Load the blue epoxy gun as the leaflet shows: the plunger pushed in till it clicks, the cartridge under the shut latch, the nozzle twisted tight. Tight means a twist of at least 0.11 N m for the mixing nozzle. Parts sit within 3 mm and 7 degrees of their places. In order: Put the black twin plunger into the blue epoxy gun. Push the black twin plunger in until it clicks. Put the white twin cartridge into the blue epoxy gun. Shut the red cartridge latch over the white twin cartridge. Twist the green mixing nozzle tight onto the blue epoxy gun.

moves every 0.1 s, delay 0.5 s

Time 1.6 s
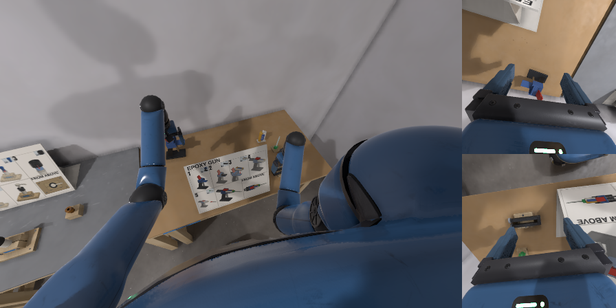C556 R569695363500600500408500461094e551653287 L432656369500600500408500461094e440623294

hold
R500500500500501500500
R501500500499503501500
R503501500498506501500
R504502500497508501500
R504503501496510502500
R505503503495512502500
R506504503495512502500
R506504503495512502496
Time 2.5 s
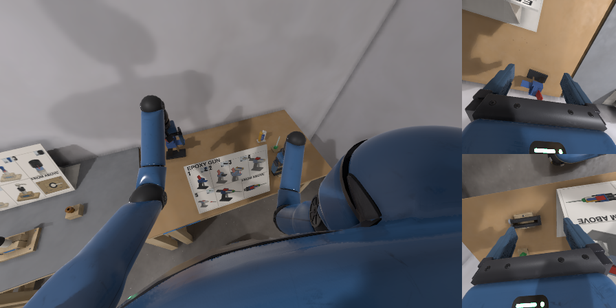C556 R569695363499600499407499464094e551653287 L432656369500600500408500461094e440623294

R505504503495513503500
R506503503495513503500
R506502503495512502500
R506502503495512502495
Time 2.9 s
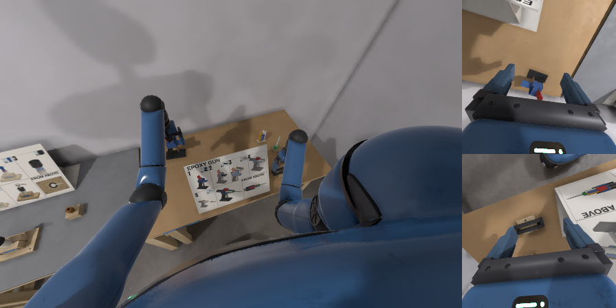C556 R571697364496600493402495480094e553651291 L432656369500600500408500461094e440623294

R506502503496513502500
R506502502496513502500
R506500503495512502500
R505500504495512502495
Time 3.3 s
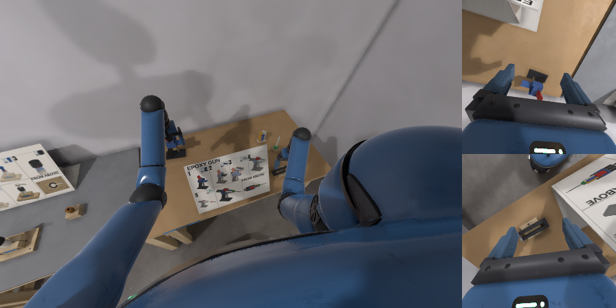C556 R574699365490599486401490500090e556649297 L432656369500600500408500461094e440623294

R505500504495512502500
R505500504495512502500
R505499505495513503500
R505499504495513503495
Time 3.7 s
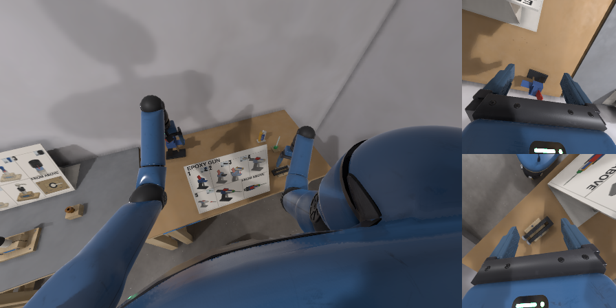C556 R576700366483597482403487521085e559647301 L432656369500600500408500461094e440623294

R505499504496512502500
R506499505496512502500
R505499505495513502500
R505499506495513502495
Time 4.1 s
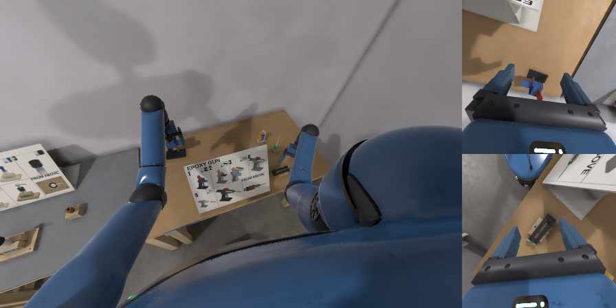C556 R579700368476595478409487540080e562644307 L432656369500600500408500461094e440623294

R506499506495512502500
R506499506495512502500
R506499506496513502500
R506499505496513502495
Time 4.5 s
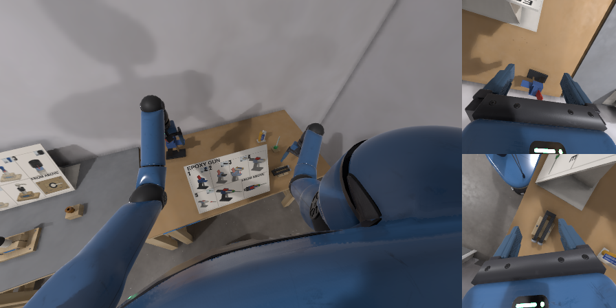C556 R581699371468592476420487558075e566641311 L432656369500600500408500461094e440623294

R506499504495512502500 L500499499
R506498506495512502500
R506498507496513502500
R506499507496513502497
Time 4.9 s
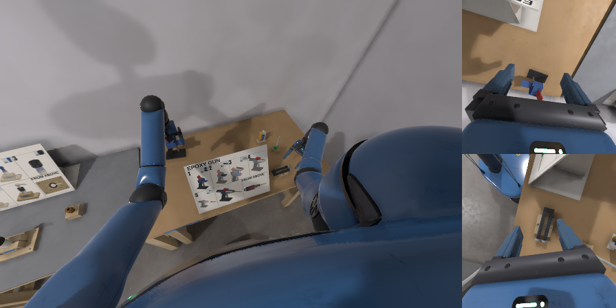C556 R583699373460589476433490574070e571636316 L432656369500600500408500461094e440623294

R505500506495511502507
R504500505496510502500
R504500504497508502500
R503499503498506501500
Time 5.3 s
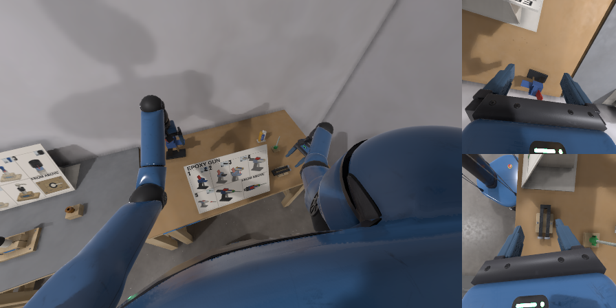C556 R586699376453585478449494586065e575631320 L432656369500600500408500461094e440623294

R502498502499504500500
hold
hold
R499501500 L500501500
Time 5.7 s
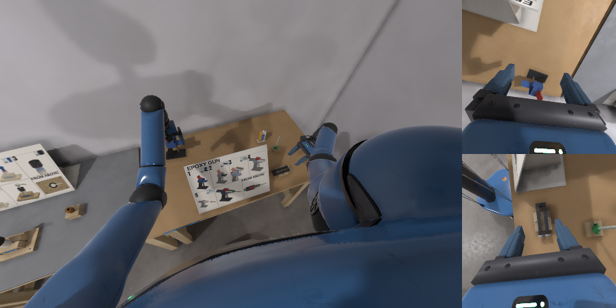C556 R588699379447582481465499594062e580626324 L432656369500600500408500461094e440623294

R500506500e500506500 L500505500e500506500
R500513500e500515500 L500513500e500514500
R500520500e500519500 L500520500e500520500
R500524501e502517502 L500524500e500522499
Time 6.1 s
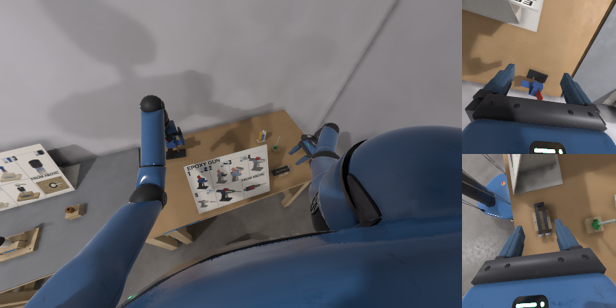C556 R589699379445582482469500595062e582623326 L432656369500600500408500461094e440623294

R500524501e502517503 L500524500e500522499
R500520500e500521500 L500520500e500521500
R500513499e498525496 L500513499e500518501
R500505499 L500505499
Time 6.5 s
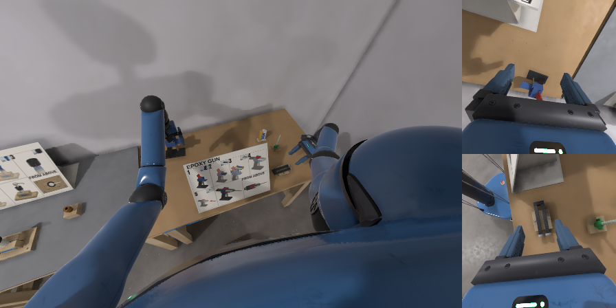C556 R589699379445582482469500595062e582622326 L432656369500600500408500461094e440622294

hold
hold
hold
hold
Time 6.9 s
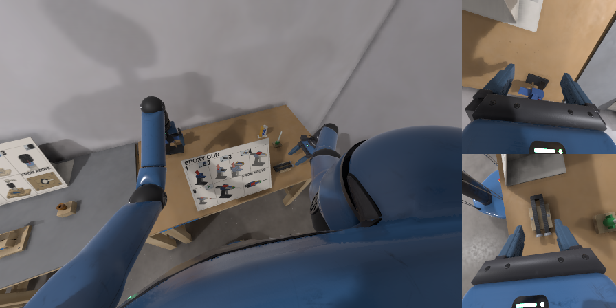C556 R589700379445582482469500595062e582621326 L432657369500600500408500461094e440622293

hold
hold
hold
hold
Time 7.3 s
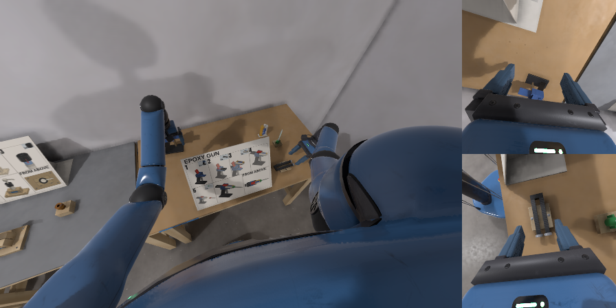C556 R589699379445582482469500595062e582623326 L432656369500600500408500461094e440623294

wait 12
R500504500e500505500 L500504500e500504500
R500511500e500512500 L500511500e500512500
R500517500e500519500 L500517500e500518500
R500519500e500520499 L500518500e500520500
R500515500e500516500 L500515500e500516500
R500507500
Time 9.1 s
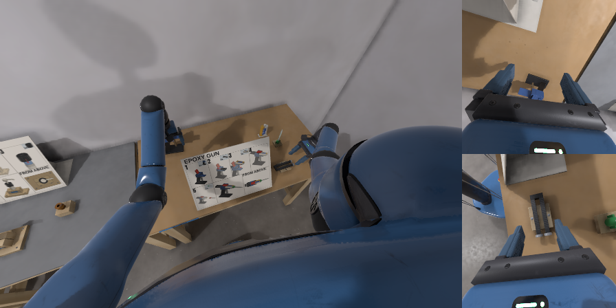C556 R589699379445582482469500595062e582623326 L432656369500600500408500461094e440622294

hold
R500499499
hold
hold
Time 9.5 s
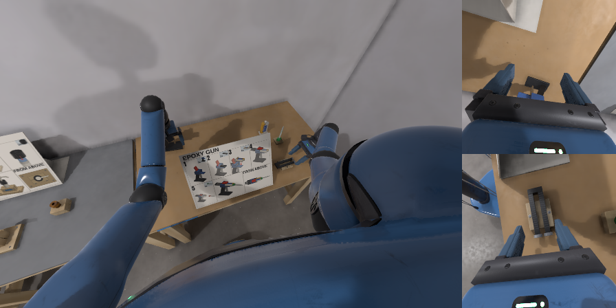C556 R589699379445582482469500595062e582623325 L432656369500600500408500461094e440623293

R500500500500500500497
R499500500
R497501499500500500490
R496501499 L500500499
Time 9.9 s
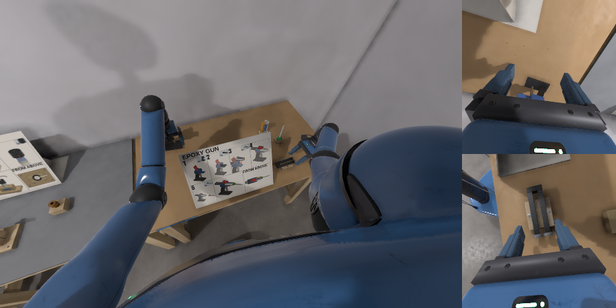C556 R589699380445582482469500595062e582623326 L432656369500600500408500461094e440623294

R495502499500499500500
R495502499
R496503499
R496503499500499500500
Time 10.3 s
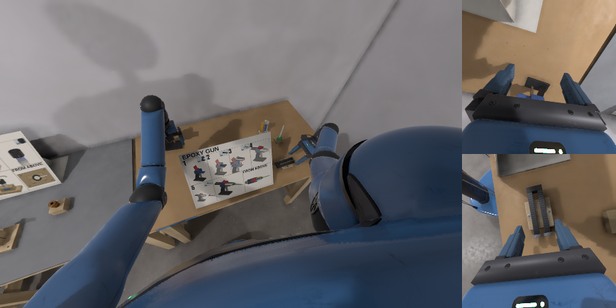C556 R589699379445582482469500595062e582623326 L432656369500600500408500461094e440623294

R497503499
R498504499
R498504500
R499505500
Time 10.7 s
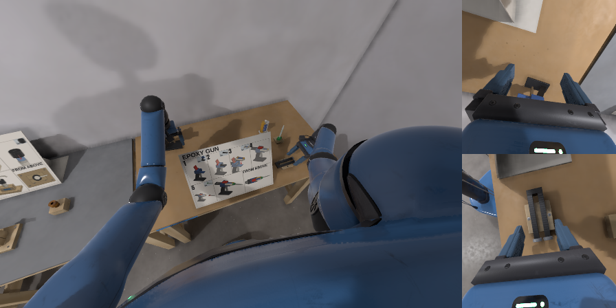C556 R586700379446582482468500595055e580625325 L432656369500600500408500461094e440623294

R499505499
R500504499
R500503500
R500502500
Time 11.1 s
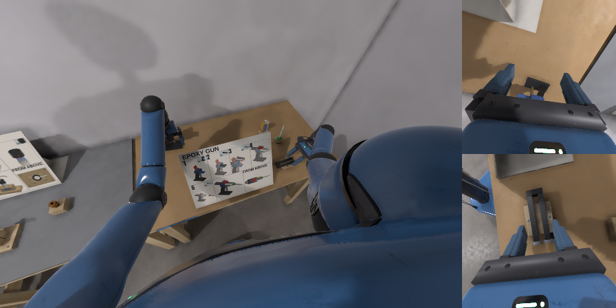C556 R585702379446582481467500594052e580625325 L432656369500600500408500461094e440623294

hold
hold
hold
hold
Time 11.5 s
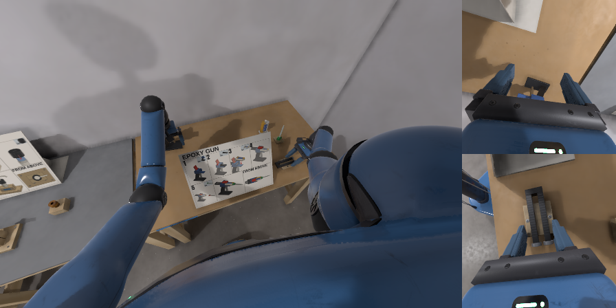C556 R585703379446582481467500594052e580624326 L432656369500600500408500461094e440623294

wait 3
R500501501
R499499501500500500460
R499499501501500500460
R500500500500500500460
R500499500
R500499500
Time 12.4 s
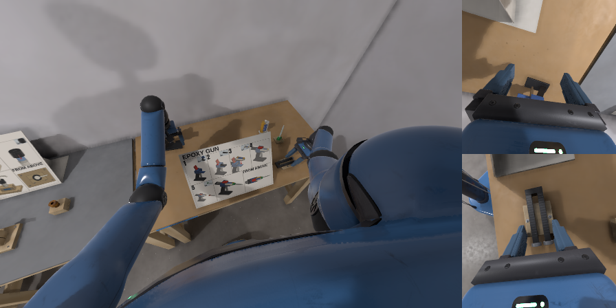C556 R585703379446582481467500594052e581623327 L432656369500600500408500461094e440623294

R500500499500499500460
hold
R500500500500500500500
hold
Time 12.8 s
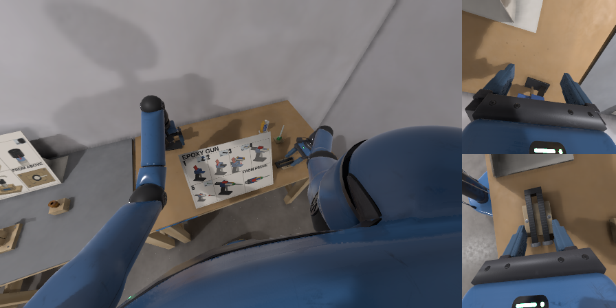C556 R585703379446582481467500594048e580624326 L432656369500600500408500461094e440623293

hold
hold
hold
hold
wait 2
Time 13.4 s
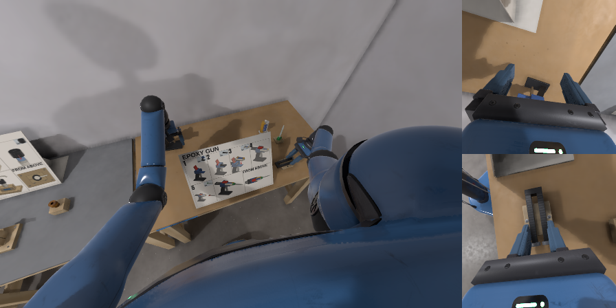C556 R585703379446582481467500594034e580623327 L432656369500600500408500461094e440623294

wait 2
R500498500 L500498500
R500493500e499497498 L500493500e500494500
R499486500e499488499 L500486500e500486500
R500479499e499483498 L500479500e500480500
R500474499e498485496 L500474499e500478501
R500476499e498484497 L500476499e500480501
R500480500e500482499 L500480499e500481500
R500483500e500481501 L500484500e500482499
R500483500e500481500 L500484500e500482499
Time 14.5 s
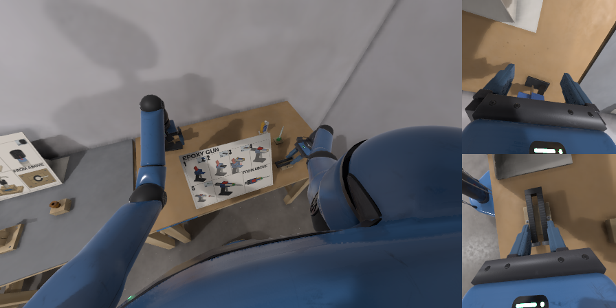C556 R585702379446582481467500594034e580623325 L432656369500600500408500461094e440621294

R500481500e500481500 L500482499e500481499
R500480500e500481499 L500480499e500480500
R500481499e500481500 L500480499e500481500
R500483499e501479501 L500483500e500481499
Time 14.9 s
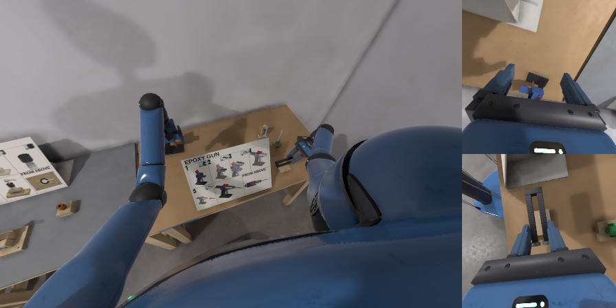C556 R585701379446582481467500594034e579626325 L432654369500600500408500461094e440622294

R500489500e502477504 L500490500e500484498
hold
hold
hold
